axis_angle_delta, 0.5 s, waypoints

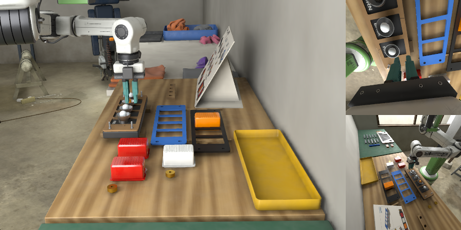R 540 267 129, 1 0 -100, 98 18 0, 17. Base. Camera 937 -939 533, -20 92 -35, 98 20 -3

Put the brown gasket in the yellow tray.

position: -8.9 7.3 -1.3; rotation: 0.90 0.35 0.26 0.2
base: 0.0 0.0 0.0
